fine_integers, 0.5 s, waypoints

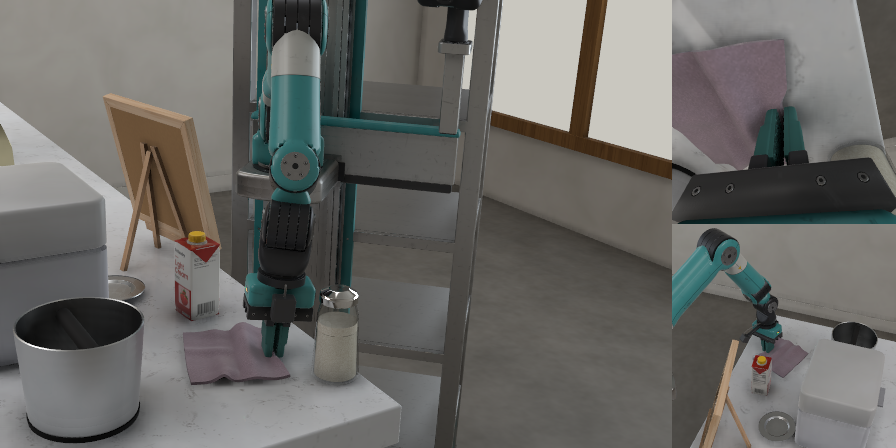R 688 5 936, 4 -8 -100, -42 90 -9, 6. Camera 1817 310 1524, -93 -18 -32, -21 98 5
68833,453,93618,-6738,30381,-1352,567

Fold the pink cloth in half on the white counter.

69779,-1744,96799,-6924,30606,-287,421
